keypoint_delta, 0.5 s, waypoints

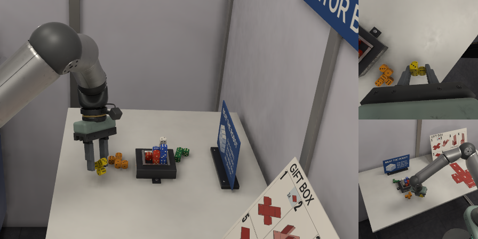R -149 792 1165, 12 94 -31, -62 -18 -76, 37. Base. Camera 843, 4 48 88, 100 -9 0

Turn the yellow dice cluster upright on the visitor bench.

R528494472426508554447513558 B500500500
